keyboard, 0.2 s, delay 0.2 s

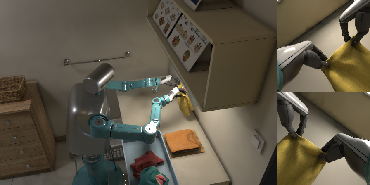R 285 1102 1449, 80 47 38, 42 -89 20, 3, tips 15 35 125, 20 53 126, 4 52 127. L 264 1102 1565, 88 47 -7, -47 88 4, 1, tips 15 -36 125, 20 -52 126, 4 -51 126. Base. Camera 1378, -2 60 80, 100 3 0

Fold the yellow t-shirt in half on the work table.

R> x3 L> x1 B -2 -57 0.0
